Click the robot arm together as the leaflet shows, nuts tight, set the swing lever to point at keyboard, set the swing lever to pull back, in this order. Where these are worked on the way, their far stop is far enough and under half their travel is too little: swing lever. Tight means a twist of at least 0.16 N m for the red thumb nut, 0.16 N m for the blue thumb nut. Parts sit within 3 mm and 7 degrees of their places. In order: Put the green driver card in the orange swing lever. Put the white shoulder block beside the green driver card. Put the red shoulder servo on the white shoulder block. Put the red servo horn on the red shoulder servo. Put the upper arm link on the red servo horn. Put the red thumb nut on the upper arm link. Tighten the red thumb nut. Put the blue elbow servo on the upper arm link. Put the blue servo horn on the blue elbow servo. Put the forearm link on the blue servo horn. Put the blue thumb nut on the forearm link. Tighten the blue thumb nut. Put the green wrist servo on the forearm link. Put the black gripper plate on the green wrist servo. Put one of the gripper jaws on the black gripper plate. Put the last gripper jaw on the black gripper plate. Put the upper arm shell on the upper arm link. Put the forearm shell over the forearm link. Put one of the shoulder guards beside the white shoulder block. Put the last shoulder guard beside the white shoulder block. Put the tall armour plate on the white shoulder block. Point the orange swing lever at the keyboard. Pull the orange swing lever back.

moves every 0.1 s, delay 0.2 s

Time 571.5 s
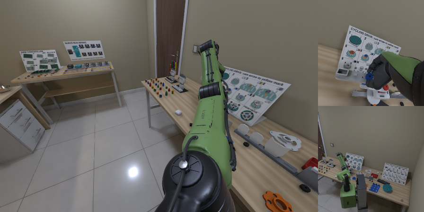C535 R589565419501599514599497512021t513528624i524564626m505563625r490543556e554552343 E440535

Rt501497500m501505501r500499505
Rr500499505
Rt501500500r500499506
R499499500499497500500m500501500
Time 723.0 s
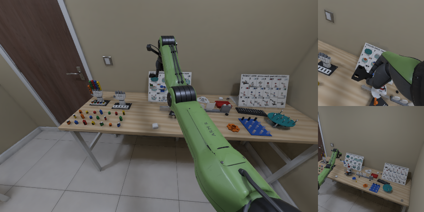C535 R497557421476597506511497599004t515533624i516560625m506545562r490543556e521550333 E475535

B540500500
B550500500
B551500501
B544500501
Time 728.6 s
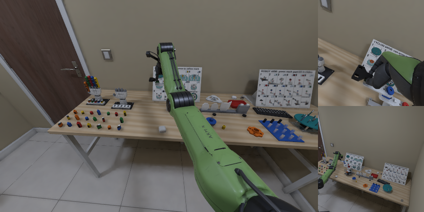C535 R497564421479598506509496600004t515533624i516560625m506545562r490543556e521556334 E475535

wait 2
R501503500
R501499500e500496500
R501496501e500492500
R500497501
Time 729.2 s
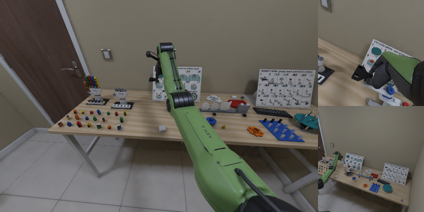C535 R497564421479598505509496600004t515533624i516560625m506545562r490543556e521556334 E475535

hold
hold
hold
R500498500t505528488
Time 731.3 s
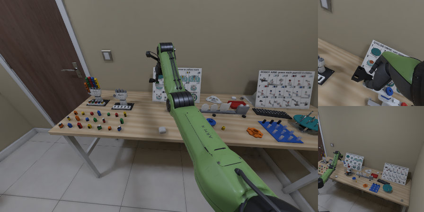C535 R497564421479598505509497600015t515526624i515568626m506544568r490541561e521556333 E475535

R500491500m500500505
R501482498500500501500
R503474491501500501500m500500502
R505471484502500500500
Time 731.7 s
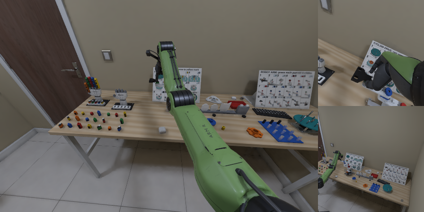C535 R497561421479598505509497600015t515526624i515568626m506543573r490540566e521553333 E475535

R506474478503500499500
R506479473504500499500
R506483468503500498500
R507486465503500498500
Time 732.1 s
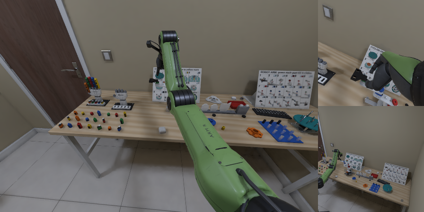C535 R499550413479597509509492599015t515526624i515568626m507543574r490540566e521557333 E475535

R507489464503500498500
R506493468
R503496480500500499500
hold
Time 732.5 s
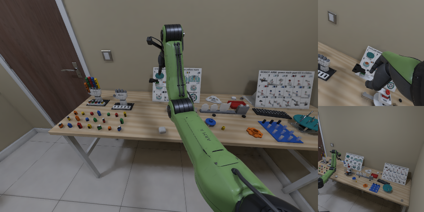C535 R502545399481597514509487599015t515526624i515568626m507543574r490540566e522565333 E475535

hold
hold
hold
hold
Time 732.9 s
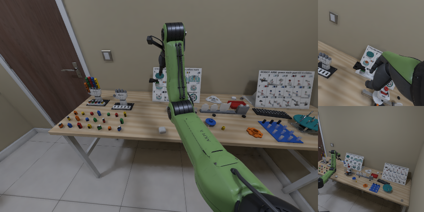C535 R502545397481597514509488599015t515526624i515568626m507543574r490540566e522565333 E475535

R500497500e500498500
R500490500e500491500
R500481499e500482500
R500476499e500477500
R500475500e500476500
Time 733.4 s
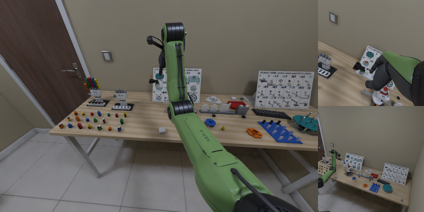C535 R503545397481597514509488599015t515526624i515568626m507543574r490540566e522564333 E475535

R500479500e500479500
R500486500e500486500
hold
hold
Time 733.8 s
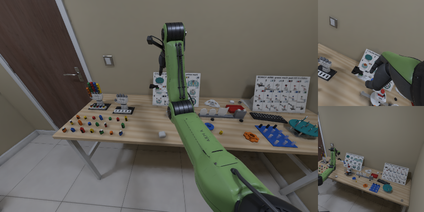C535 R503545397481597514509488599015t515526624i515568626m507543574r490540566e522565333 E475535

hold
hold
hold
B500500497
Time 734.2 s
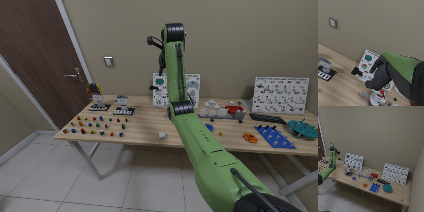C535 R503545397481597514509488599015t515526624i515568626m507543574r490540566e522566333 E475535

B500500486
B500500468
R502499500 B500500451
B500500439
R502499500 B500500434
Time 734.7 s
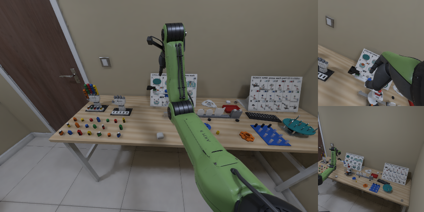C535 R503546397482597514509488599015t515526624i515568626m507543574r490540566e525566333 E475535

B500500436
B500500444
R499500499 B500500458
B500500476
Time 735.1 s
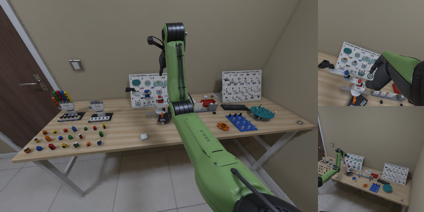C535 R503545397482597514509488599015t515526624i515568626m507543574r490540566e524565333 E475535

R498500500 B503500492
R497500500 B512500500
B524500501
B537500499
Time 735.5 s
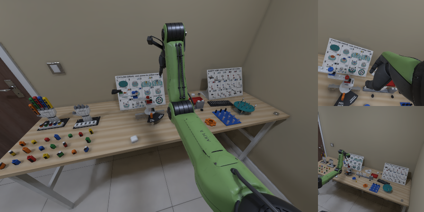C535 R503545397481597514509488599015t515526624i515568626m507543574r490540566e521565335 E475535

R499503504 B548500498
B557500497
B563500496
B566500496
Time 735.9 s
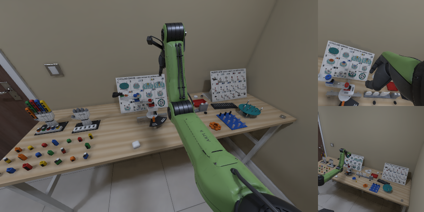C535 R502545397481597514509488599015t515526624i515568626m507543574r490540566e520566336 E475535

B566500496
B564500496
B558500496
B550500496
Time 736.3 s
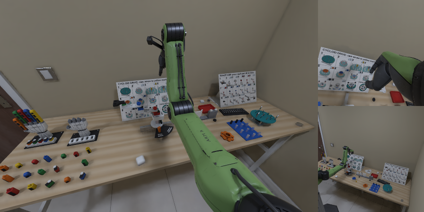C535 R503545397481597513509488599015t515526624i515568626m507543574r490540566e521565336 E475535

B540500497
B529500498
B515500500
hold
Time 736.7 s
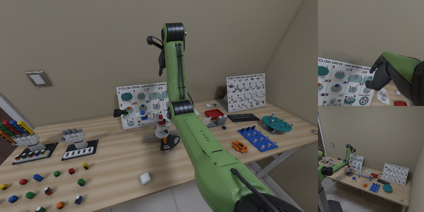C535 R503546397481597513509488599015t515526624i515568626m507543574r490540566e522565334 E475535

R501498496501500500500
hold
hold
hold
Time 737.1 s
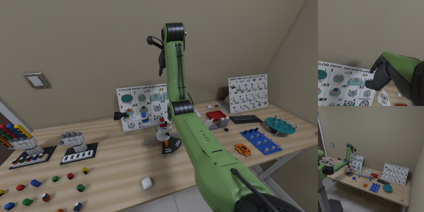C535 R502545397481597514509487599015t515526624i515568626m507543574r490540566e522566334 E475535

R500501500
R500503499e500503500
R500504499e500505500
hold
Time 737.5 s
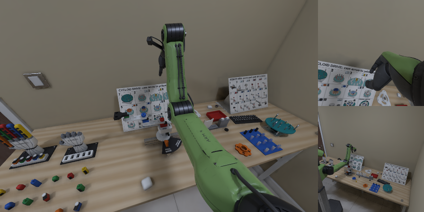C535 R502546397481597514509487599015t515526624i515568626m507543574r490540566e522566333 E475535

hold
hold
R501500500
R501500500
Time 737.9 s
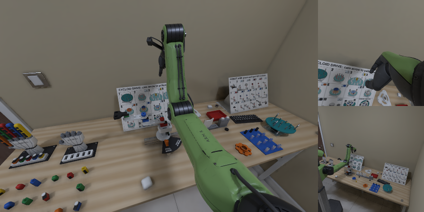C535 R502546397481597514509487599015t515526624i515568626m507543574r490540566e522566333 E475535

R503504503500501500500t500499501i500501500
R510514511500504501500
R518525519500507501500
R525534525501510501500
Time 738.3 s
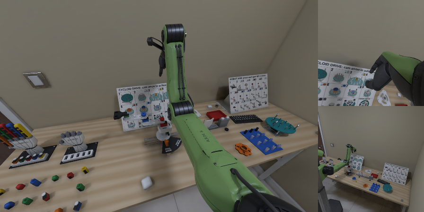C535 R503547398482597514510487599016t515525624i515568626m507543574r490540566e523568333 E475535

R529537526502511501500
R532539525502511501500
R534538523502511500500
R535538521502510500500
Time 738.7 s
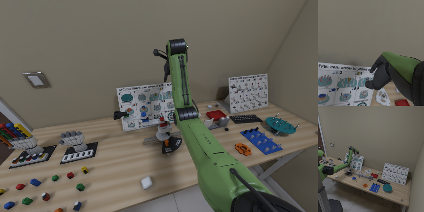C535 R514561408482597518524486596016t515525625i515569626m507543574r490540566e532577332 E475535

R537539519503510499500
R538538516503510499500
R539537514504510499500
R540536513504509498500
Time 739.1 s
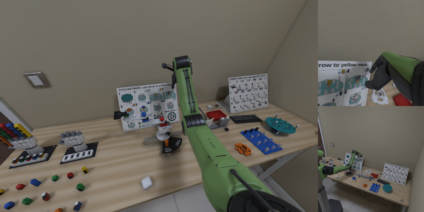C535 R529577417486596523538483591016t515525625i515569626m507543574r490540566e542586330 E475535

R542536511504509498500
R544535508504509498500
R545534506504508497500
R546532504505507496500
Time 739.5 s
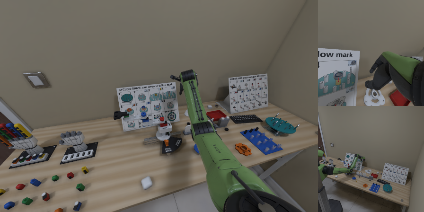C535 R546592423492595530549478584016t515525625i515569626m507543574r490540566e553593326 E475535

R547530503505507496500
R547529501505506496500
R549527499506506496500
R550525496506505495500
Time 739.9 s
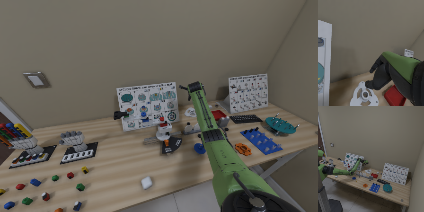C535 R565605425500593536556470577016t515525625i515569626m507543574r490540566e564598320 E475535

R551523494506504495500
R552521492506503495500
R552518491507502494500
R553515489507501494500
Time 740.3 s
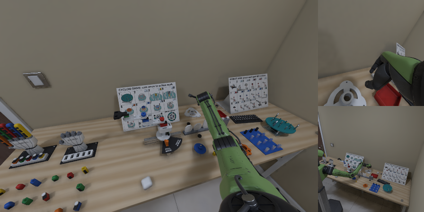C535 R587616424508589544559460570016t515525625i515569626m507543574r490540566e576600312 E475535

R554511487507500493500
R554507485506499493500
R553503483506496492500
R553499481506493492500
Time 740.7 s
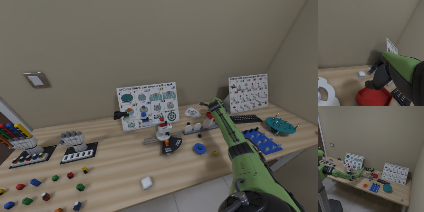C535 R609621420517584552555448566016t515525625i515569626m507543574r490540566e589598303 E475535

R551493480506490492500
R544488479504487493500
R535483479501484493500
R522482482498482495500
